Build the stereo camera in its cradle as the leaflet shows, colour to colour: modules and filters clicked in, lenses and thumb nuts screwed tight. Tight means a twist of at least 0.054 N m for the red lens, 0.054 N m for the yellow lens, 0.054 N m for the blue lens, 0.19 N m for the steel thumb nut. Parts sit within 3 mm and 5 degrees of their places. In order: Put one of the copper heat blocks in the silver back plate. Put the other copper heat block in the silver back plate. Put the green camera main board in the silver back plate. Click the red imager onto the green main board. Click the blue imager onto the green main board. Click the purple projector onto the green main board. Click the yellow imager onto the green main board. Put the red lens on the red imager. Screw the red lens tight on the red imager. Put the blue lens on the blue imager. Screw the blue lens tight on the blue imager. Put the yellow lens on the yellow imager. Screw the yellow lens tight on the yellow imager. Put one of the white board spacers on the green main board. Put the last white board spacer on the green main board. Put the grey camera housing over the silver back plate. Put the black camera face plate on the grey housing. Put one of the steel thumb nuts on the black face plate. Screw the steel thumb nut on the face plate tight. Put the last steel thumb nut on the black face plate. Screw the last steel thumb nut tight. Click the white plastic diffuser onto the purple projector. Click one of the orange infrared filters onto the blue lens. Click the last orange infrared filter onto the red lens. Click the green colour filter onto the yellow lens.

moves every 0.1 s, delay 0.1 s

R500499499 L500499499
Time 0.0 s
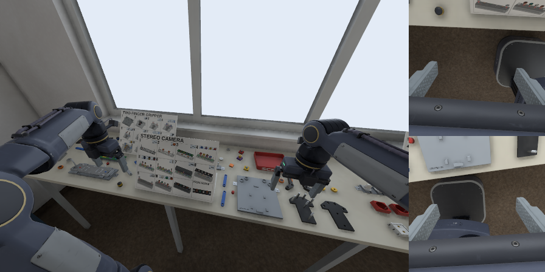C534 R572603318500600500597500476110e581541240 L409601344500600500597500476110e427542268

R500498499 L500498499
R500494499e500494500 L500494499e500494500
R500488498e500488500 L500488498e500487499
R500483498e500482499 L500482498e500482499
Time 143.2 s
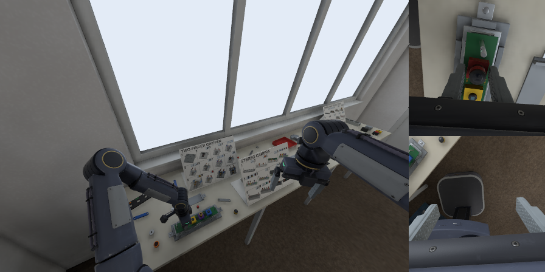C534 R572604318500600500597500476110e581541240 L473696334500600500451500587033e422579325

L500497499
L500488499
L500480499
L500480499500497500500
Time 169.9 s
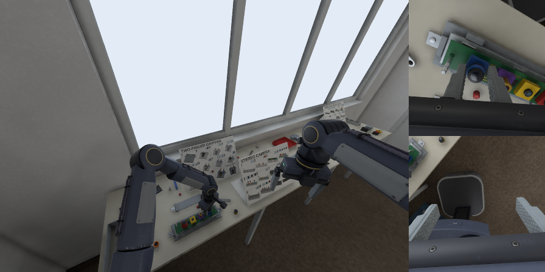C534 R572604317500600500597500476110e581541240 L505695350500600500447500415029e452581334

L500499499500448500500
L500499499500448500500
L500499499500448500500
L500499499500447500500
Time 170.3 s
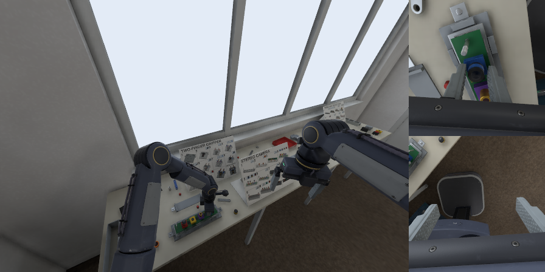C534 R572604317500600500597500476110e581541240 L505695350500600500524500403029e459576331

L499499499500449500500
L499499499500449500500e513494495
L500499499500447500500
L500500499500448500500
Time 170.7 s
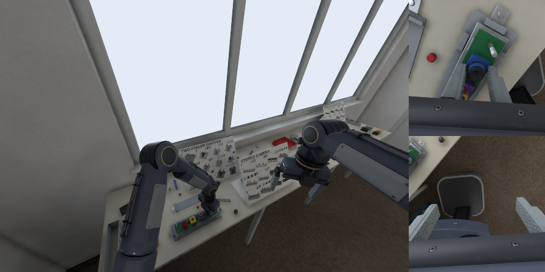C534 R572604317500600500597500476110e581541240 L505695349500600500586500449029e465572328

L500499500500448500500
L499499500500449500500
L499499499500449500500
L500500499500449500500
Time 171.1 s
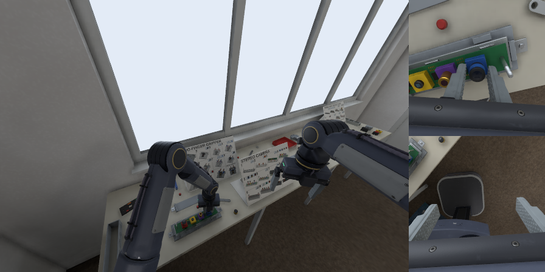C534 R572604317500600500597500476110e581541240 L505695350500600500597500525029e474569324

L500499499500448500500
L499499499500448500500
L499499499501448500500
L499500499501449500500
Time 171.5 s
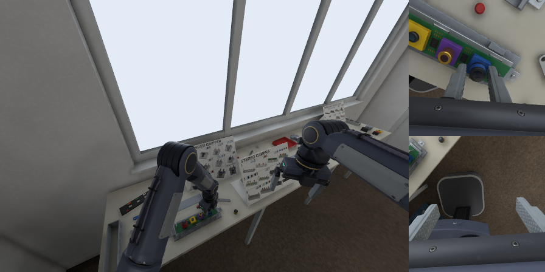C534 R572604318500600500597500476110e581541240 L505695350500600500549500587029e482568319

L500499499500448500500e515500493
L500499500500448500500
L499499500500448500500
L499500499500448500500
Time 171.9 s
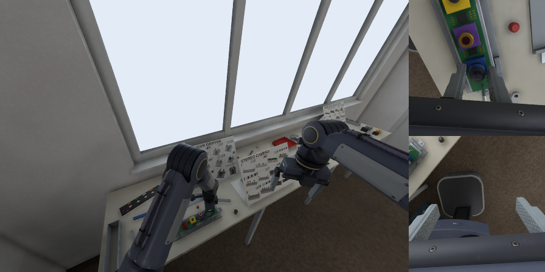C534 R572604318500600500597500476110e581541240 L505695350499600500473500596029e490568315

L499499499501448500500
L500499499501452500500
L500499499500471500500
hold
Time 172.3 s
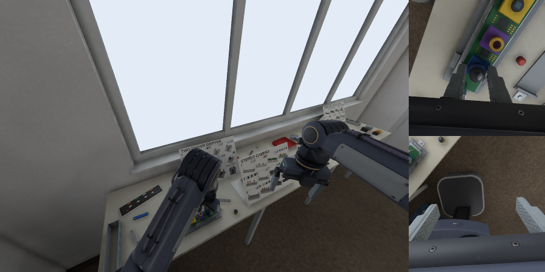C534 R572604318500600500597500476110e581541240 L505695350499600500420500560029e497569311

hold
hold
L499500499500500500496
hold
hold
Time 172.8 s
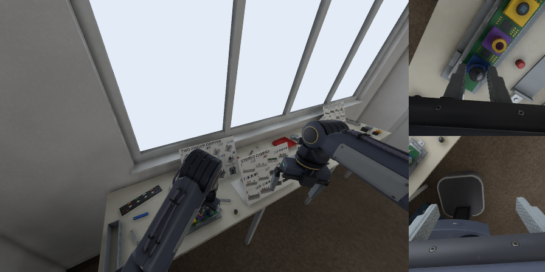C534 R572604318500600500597500476110e581541240 L505695350499600500419500559025e497569311

L499499499500501500496
hold
L499499499500500499496
hold
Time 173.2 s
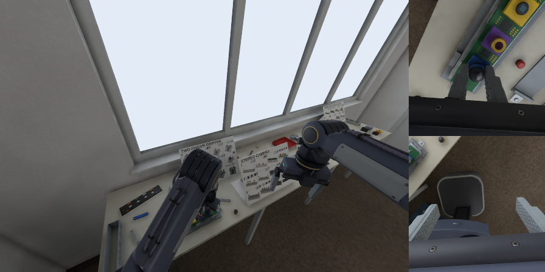C534 R572604318500600500597500476110e581541240 L505695350500600499419500559022e497569311

hold
L500500500501504500500
L500500500501522500500
L499500499500541500500
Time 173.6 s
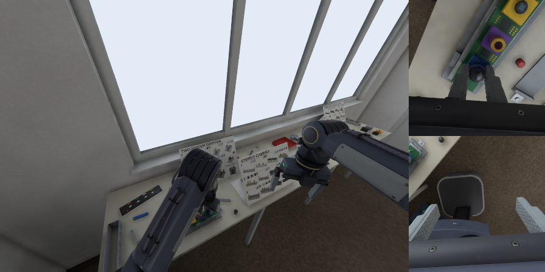C534 R572604318500600500597500476110e581541240 L505695350500600500428500570022e495568312

L499500499500551500500
L499501499500551500500
L499501499500552500500
L500501499500552500500
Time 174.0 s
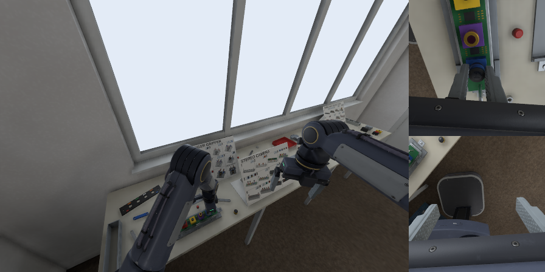C534 R572604318500600500597500476110e581541240 L505695350499600500499500600022e488567316

L500501499500551500500
L500501499499552500500
L499501499499552500500
L499501499500551499500
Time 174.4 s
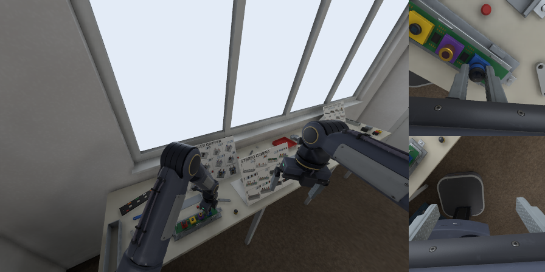C534 R572604318500600500597500476110e581541240 L505695350499600500570500572022e481568320

L499501499500552499500e478505512
L499501498500552500500
L499501498500553500500
L499501498500553500500
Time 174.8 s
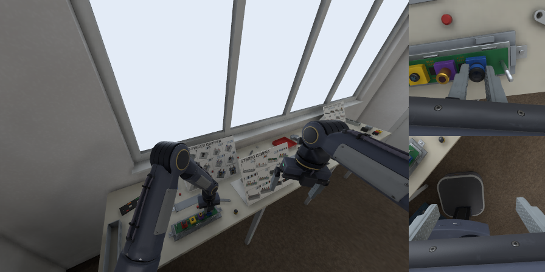C534 R572604318500600500597500476110e581541240 L505695350500600501600500500022e472570324

L499501499500552500500
L499501498500553500500
L499501498500552501500e480511511
L499501498500552501500
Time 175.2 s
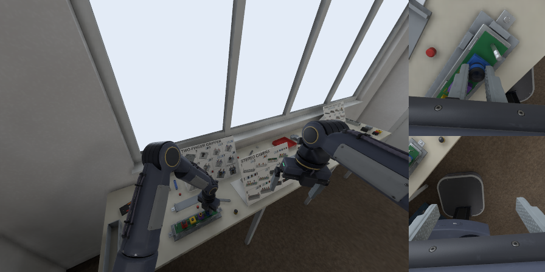C534 R572604318500600500597500476110e581541240 L505695350500600501570500429022e464573328

L499501499499552500500
L499501499499552500500
L499501499500552500500
L499501499500552500500
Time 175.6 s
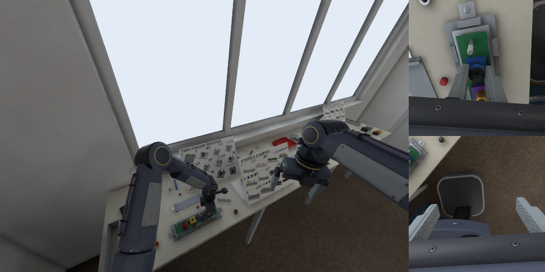C534 R572604318500600500597500476110e581541240 L505695350500600500498500400022e457577332

L499501498500551500500
L499501498500551500500
L499501499500553500500
L499501499500552500500
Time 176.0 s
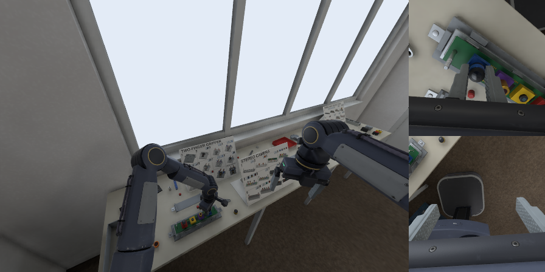C534 R572604318500600500597500476110e581541240 L505695350500600500428500431022e451582334

L499501499500552500500
L500501498500552500500e489513505
L500501498500552500500
L499501499500552500500
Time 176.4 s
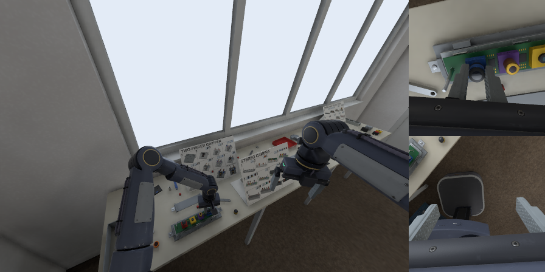C534 R572604318500600500597500476110e581541240 L505695350500600500400500503022e447586336

L499501499500552500500
L499500499500553500500
L499500498500552500500e491512504
L499501498500548500500
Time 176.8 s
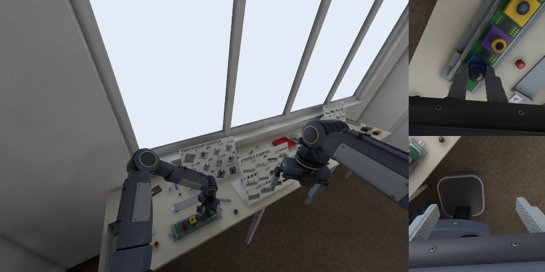C534 R572604317500600500597500476110e581541240 L505695350500600500432500573022e443590337

L500502499500531500500
L500504499
hold
hold
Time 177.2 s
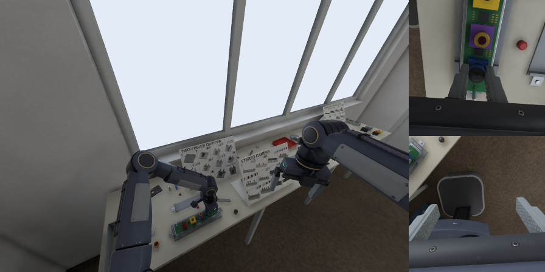C534 R572604318500600500597500476110e581541240 L505696350500600501455499589022e442592338

L500503499500500500515
L500503499500500500511
hold
hold
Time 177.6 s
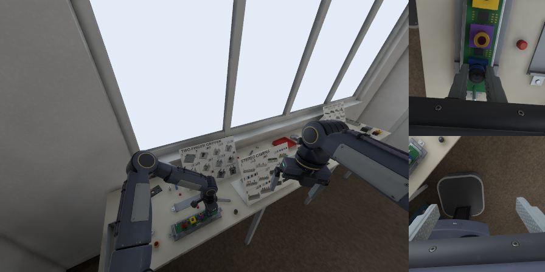C534 R572604318500600500597500476110e581541240 L505696350500600501455499589022e442592338

hold
hold
L500497499
L500488499
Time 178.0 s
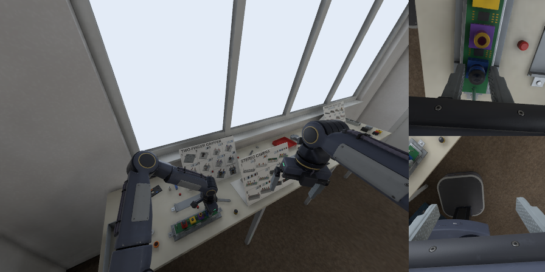C534 R572604317500600500597500476110e581541240 L505696350500600500455499589033e442592338

L500479499500499500500
L500477499500496500500
L502478500500492500500
L506479502500483500500
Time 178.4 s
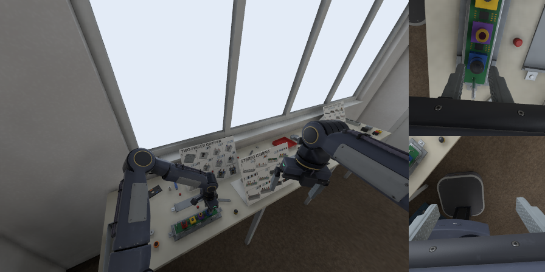C534 R572604317500600500597500476110e581541240 L506687350500600500449499586033e441587335

L510480503500473500500
L513482502500468500500
L516484502500466500500e513493498
L518489501500466500500
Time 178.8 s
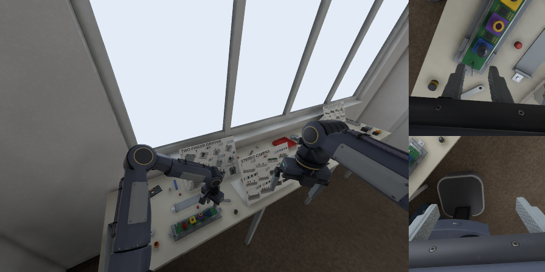C534 R572604318500600500597500476110e581541240 L511679351500600500417499555033e446581334

L522492500500465500500
L525496500500466500500
L528500500500467500500
L531504501500467500500
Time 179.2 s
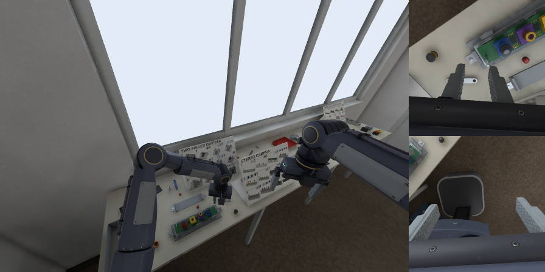C534 R572604318500600500597500476110e581541240 L522677352500600500400500506033e457580333

L533508501500466500500
L534511502500466500500
L534514504501467500500
L530515505501471499500
